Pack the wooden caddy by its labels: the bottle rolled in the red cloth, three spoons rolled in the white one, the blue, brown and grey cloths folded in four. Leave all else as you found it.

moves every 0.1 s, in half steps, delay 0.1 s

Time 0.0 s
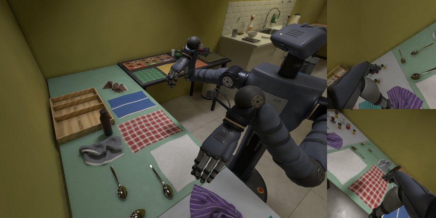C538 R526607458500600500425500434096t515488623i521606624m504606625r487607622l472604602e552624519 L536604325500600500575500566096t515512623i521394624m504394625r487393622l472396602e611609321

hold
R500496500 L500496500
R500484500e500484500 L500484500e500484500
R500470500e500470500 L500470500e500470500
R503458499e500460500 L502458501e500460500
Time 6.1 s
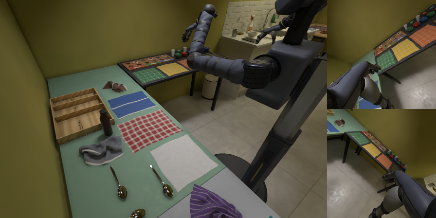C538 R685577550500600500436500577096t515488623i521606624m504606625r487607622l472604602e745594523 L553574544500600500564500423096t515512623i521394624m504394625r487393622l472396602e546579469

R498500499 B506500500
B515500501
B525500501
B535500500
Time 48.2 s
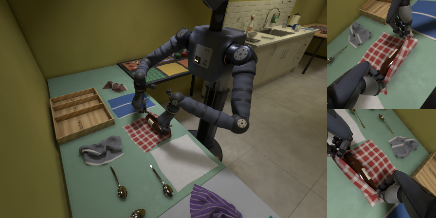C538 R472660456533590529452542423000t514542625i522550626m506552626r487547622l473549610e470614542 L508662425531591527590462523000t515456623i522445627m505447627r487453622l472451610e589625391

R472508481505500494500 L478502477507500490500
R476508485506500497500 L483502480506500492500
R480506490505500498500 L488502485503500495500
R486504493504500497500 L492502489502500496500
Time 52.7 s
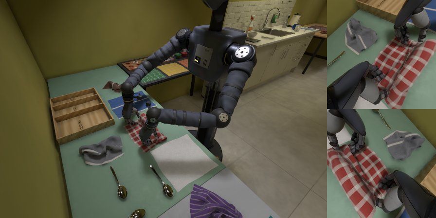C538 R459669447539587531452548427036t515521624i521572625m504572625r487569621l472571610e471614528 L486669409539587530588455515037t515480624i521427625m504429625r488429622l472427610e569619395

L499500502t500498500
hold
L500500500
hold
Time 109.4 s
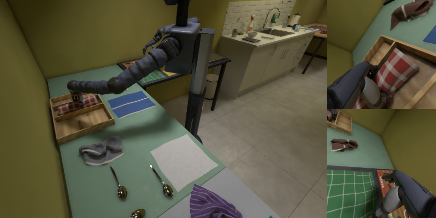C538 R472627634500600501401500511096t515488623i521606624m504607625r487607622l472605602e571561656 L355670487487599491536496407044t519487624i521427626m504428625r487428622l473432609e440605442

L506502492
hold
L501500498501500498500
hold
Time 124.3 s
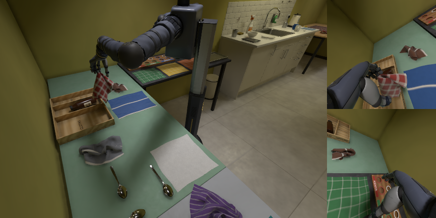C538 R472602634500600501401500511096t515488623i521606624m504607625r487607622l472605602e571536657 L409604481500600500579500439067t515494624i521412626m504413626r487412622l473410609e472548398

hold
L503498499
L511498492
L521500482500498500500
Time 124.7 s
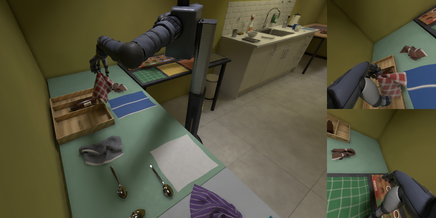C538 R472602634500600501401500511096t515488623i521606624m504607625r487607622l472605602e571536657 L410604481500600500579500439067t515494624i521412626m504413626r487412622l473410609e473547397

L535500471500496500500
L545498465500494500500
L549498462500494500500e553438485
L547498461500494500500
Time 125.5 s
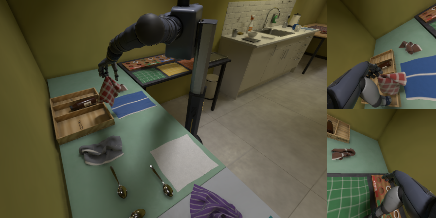C538 R472602634500600501401500511096t515488623i521606624m504607625r487607622l472605602e571537656 L428604465500600500584501446067t515494624i521412626m504413626r487412622l473410609e495521394

L547500461498494499500
L543502461499496497500
L524500476501498498500
L506500492
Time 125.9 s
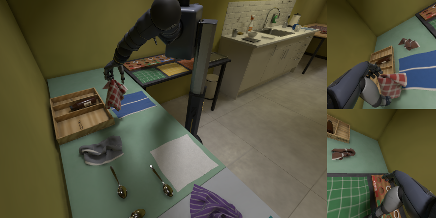C538 R472602634500600501401500511096t515488623i521606624m504607625r487607622l472605602e571537656 L438604457500600500586500449067t515494624i521412626m504413626r487412622l473411609e505511396

hold
hold
hold
hold
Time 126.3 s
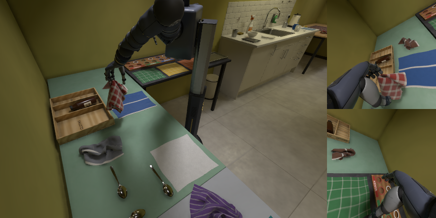C538 R472602634500600501401500511096t515488623i521606624m504607625r487607622l472605602e571537656 L438604457500600500586500449067t515494624i521412626m504413626r487412622l473411609e505511396

hold
hold
hold
hold
hold
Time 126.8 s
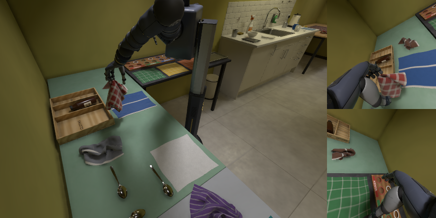C538 R472602634500600501401500511096t515488623i521606624m504607625r487607622l472605602e571537656 L438604457500600500586500449067t515494624i521412626m504413626r487412622l473411609e505511396

hold
hold
hold
hold
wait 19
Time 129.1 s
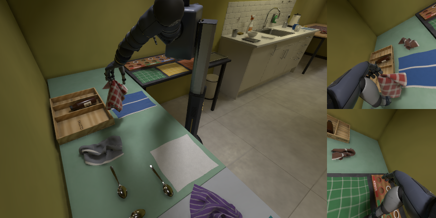C538 R472602634500600501401500511096t515488623i521606624m504607625r487607622l472605602e571537656 L438604457500600500586500449067t515494624i521412626m504413626r487412622l473411609e505511396

hold
hold
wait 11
L497500501
L496500500 B498500500
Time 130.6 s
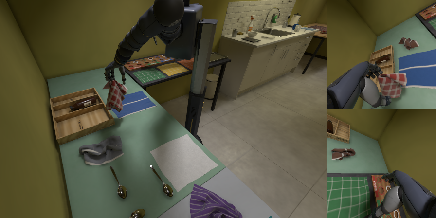C538 R472602634500600501401500511096t515488623i521606624m504607625r487607622l472605602e571537656 L438604457500600500586500449067t515494624i521412626m504413626r487412622l473411609e504511396

L493500501 B496500500
L492500503 B495500500
L491500504 B494500500
L486498506 B492500500
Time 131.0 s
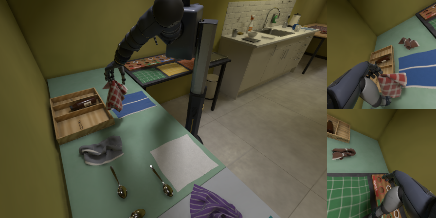C538 R474602633500600501401500511096t515488623i521606624m504607625r487607622l472605602e573537656 L438604457501600500586500449067t515494624i521412626m504413626r487412622l473411609e505512395

L483498507 B491500500
L481500506 B490500500
L478500507 B489500500
L476500508 B488500500
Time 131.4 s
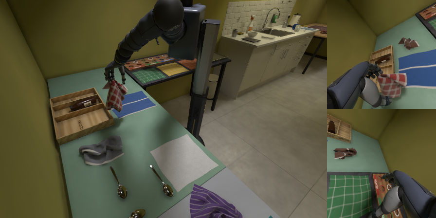C538 R478602632500600501401500511096t515488623i521606624m504607625r487607622l472605602e577537654 L438604457501600500586500449067t515494624i521412626m504413626r487412622l473411609e505515393

L476500508 B487500500
L473498508 B486500500
L472498510 B485500500
L472500510 B484500500
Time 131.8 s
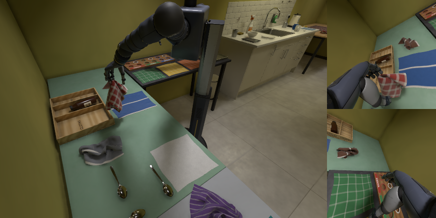C538 R484602630500600501401500511096t515488623i521606624m504607625r487607622l472605602e583537652 L437604457501600500586500449067t515494624i521412626m504413626r487412622l473411609e505520390

L470500509 B484500500
L469500508 B484500500
L469500511 B484500500
L468498513 B484500500
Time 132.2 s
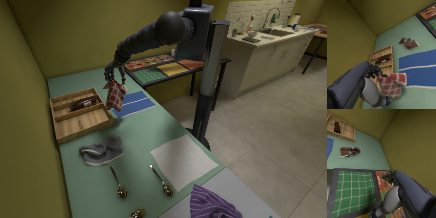C538 R490602628500600501401500511096t515488623i521606624m504607625r487607622l472605602e590537650 L438604457501600500586500449067t515494624i521412626m504413626r487412622l473411609e507526387

L468498510 B484500500
L469500511 B483500500
L470500509 B484500500
L470500509 B485500500
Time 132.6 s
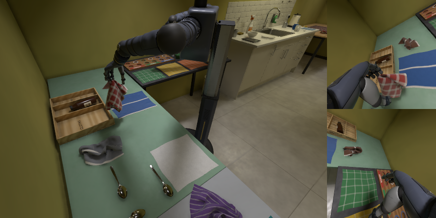C538 R497602626500600501401500511096t515488623i521606624m504607625r487607622l472605602e597537648 L438604457501600500586499449067t515494624i521412626m504413626r487412622l473411609e508533385

L470498509 B485500500
L472500510 B486500499
L475500509 B487500499
L477500509 B488500500
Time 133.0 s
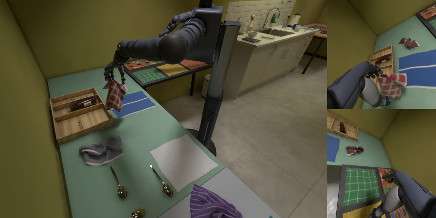C538 R503602624500600501401500511096t515488623i521606624m504607625r487607622l472605602e603537646 L437604457501600500586500449067t515494624i521412626m504413626r487412622l473411609e509540385

L478500507 B488500500
L481500506 B489500500
L484500505 B491500500
L486500506 B493500500
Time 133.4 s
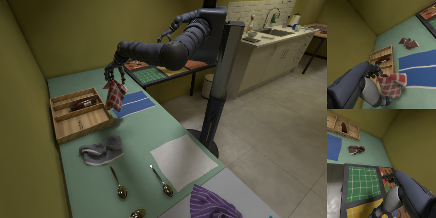C538 R508602622500600501401500511096t515488623i521606624m504607625r487607622l472605602e607537644 L438604457501600500586500449067t515494624i521412626m504413626r487412622l473411609e510545384

L486500506 B494500500
L489500503 B495500500
L493500501 B496500500
L497498501
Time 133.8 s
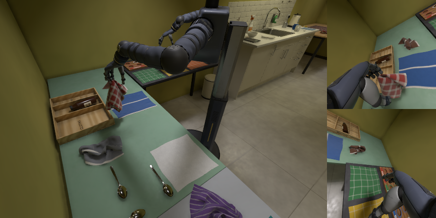C538 R510602621500600501401500511096t515488623i521606624m504607625r487607622l472605602e610537643 L437604457501600500586500449067t515494624i521412626m504413626r487412622l473411609e511547384

L502498501
L504500502 B500500501
R496500498 L503502499 B500500502
R496500498 L502500501 B500500503
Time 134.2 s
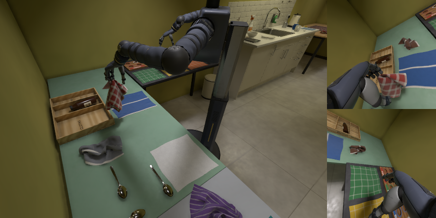C538 R510602621500600501401500511096t515488623i521606624m504607625r487607622l472605602e609537644 L438604457500600500586500449067t515494624i521412626m504413626r487412622l473411609e512547384

R496500498 L501500503 B500500504
R496500498500498500500 L500500504500502500500 B500500505
R496500498 L496500507 B500500506
R496500498 L495500509500502500500 B500500507
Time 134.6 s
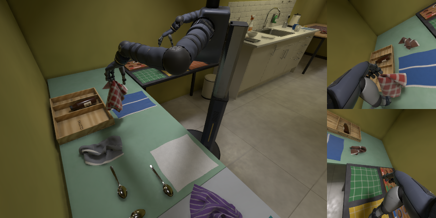C538 R508602620500600501400500509096t515488623i521606624m504607625r487607622l472605602e606538644 L439604456501600500586500450067t515494624i521412626m504413626r487412622l473411609e512548384

R497500496 L496500512 B500500508
R496498495500498500500 L496498512500502500500 B500500509
L494498515500504500500 B500500510
R496500498 L493500517500504500500 B500500511
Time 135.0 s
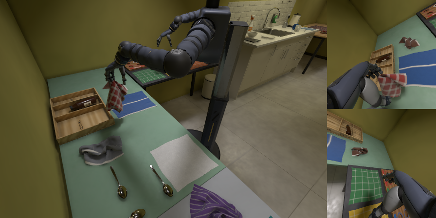C538 R504602617500600500400500505096t515488623i521606624m504607625r487607622l472605602e602539645 L439604455501600500587500450067t515494624i521412626m504413626r487412622l473411609e514551383

R496500498 L493500519500504500500 B500500512
R496500498 L492500520500504500500 B500500513
L492500523500504500500 B500500514
R499500497500498500500 L492500525500504500500 B500500515
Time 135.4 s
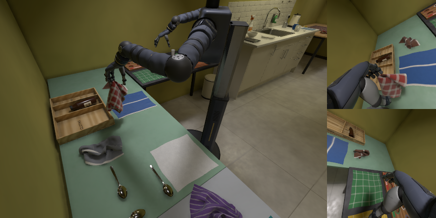C538 R500602614500600500400500501096t515488623i521606624m504607625r487607622l472605602e596539646 L439604454501600500587499451067t515494624i521412626m504413626r487412622l473411609e515555383

R497500496 L491500527500506500500e477512513 B500500515
L490500528500506500500e477514513 B500500516
R496500498 L489500530501506503500 B500500517
L491500531500506500500 B500500518
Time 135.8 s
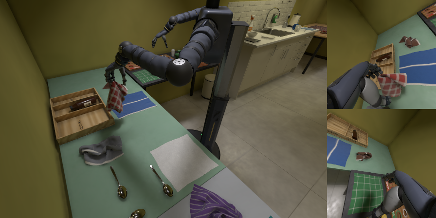C538 R494602609500600501400500496096t515488623i521606624m504607625r487607622l472605602e588540647 L439604453501600500588500452067t515494624i521412626m504413626r487412622l473411609e516559383

R496498498 L488500532500506500500 B500500518
L487500534500508500500 B500500519
R499500497500498500500 L488500536500508500500 B500500520
R499500497 L487500538500508500500 B500500520
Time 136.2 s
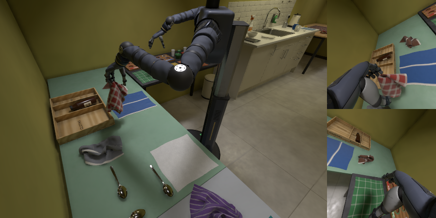C538 R488602604500600500401500490096t515488623i521606624m504607625r487607622l472605602e579541647 L440604452501600500588499452067t515494624i521412626m504413626r487412622l473411609e517564384

R499500497 L485500537500508500500 B500500521
R498500499 L485500537500508500500 B500500522
R498500499 L486498540499508502500 B500500522
R498500499 L485498542499508502500 B500500522
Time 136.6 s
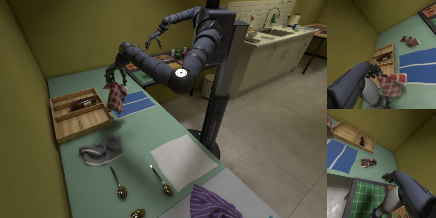C538 R481602597500600500402500482096t515488623i521606624m504607625r487607622l472605602e569541647 L440604452501600500588499452067t515494624i521412626m504413626r487412622l473411609e518568385

L484500544500508500500 B500500523
R499500497 L484500544502508501500 B500500523
R499500497 L484500544502510501500 B500500523
L483498545500510500500 B500500524
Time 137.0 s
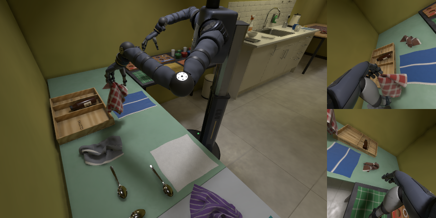C538 R474602589500600500403500475096t515488623i521606624m504607625r487607622l472605602e559542646 L440604451500600500588500452067t515494624i521412626m504413626r487412622l473411609e519572387

R498500499500498500500 L483500545500508500500 B500500524
L485500546500508500500 B500500524
L482500547500510500500 B500500525
R501500498 L482500547500510500500 B500500525
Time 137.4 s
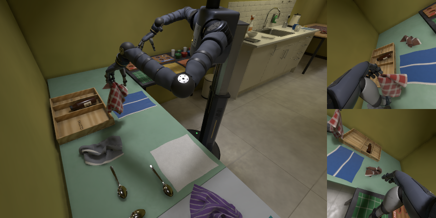C538 R469602581500600501405500467096t515488623i521606624m504607625r487607622l472605602e548542644 L440604451501600500588500453067t515494624i521412626m504413626r487412622l473411609e520574389

L482500547500510500500 B500500525
L482498547500510500500 B500500525
L482498547501510503500 B500500525
L481500549501510503500 B500500524
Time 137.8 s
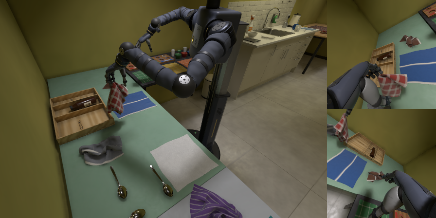C538 R463602572500600500408500460096t515488623i521606624m504607625r487607622l472605602e538542641 L440604451501600500588499453067t515494624i521412626m504413626r487412622l473411609e522575391

L483500550500510500500 B500500524
L484500548500510500500 B500500524
L482498547500510500500 B500500524
L482498547500508500500 B500500524
